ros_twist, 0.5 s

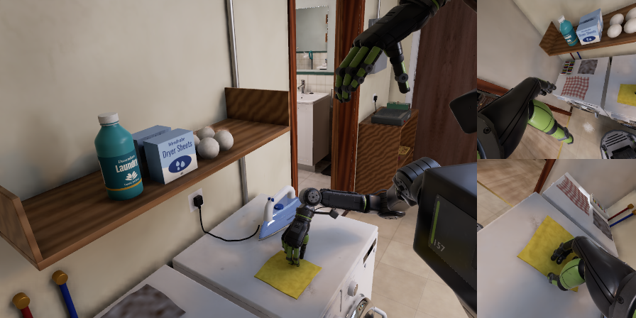R 329 -394 867, 1 1 -100, 73 68 2, 25, tips 15 26 124, 24 67 125, 6 67 125, -10 40 66, -21 39 59. L 292 -39 1518, 0 0 -100, -100 0 0, 96, tips 15 12 123, 21 -106 124, 4 -106 125, -13 -107 122, -28 -104 102. Camera 588 510 1644, -8 -92 -38, -99 12 -8

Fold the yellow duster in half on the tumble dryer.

right_twist: {linear: {x: 0.000, y: 0.000, z: 0.000}, angular: {x: 0.00, y: 0.00, z: 0.00}}
right_gripper: {position: 0.014}
right_thumb: {thumb_x: 0.000, thumb_y: 0.014, thumb_z: 0.000}
right_index: {index_x: 0.000, index_y: -0.014, index_z: 0.001}
right_middle: {middle_x: 0.001, middle_y: -0.011, middle_z: 0.000}
right_ring: {ring_x: 0.000, ring_y: 0.000, ring_z: 0.000}
right_little: {little_x: 0.000, little_y: 0.000, little_z: 0.000}
left_twist: {linear: {x: 0.000, y: 0.000, z: 0.000}, angular: {x: 0.00, y: 0.00, z: 0.00}}
left_gripper: {position: 0.096}
left_thumb: {thumb_x: 0.000, thumb_y: 0.000, thumb_z: 0.000}
left_index: {index_x: 0.000, index_y: 0.000, index_z: 0.000}
left_middle: {middle_x: 0.000, middle_y: 0.000, middle_z: 0.000}
left_ring: {ring_x: 0.000, ring_y: 0.000, ring_z: 0.000}
left_little: {little_x: 0.000, little_y: 0.000, little_z: 0.000}
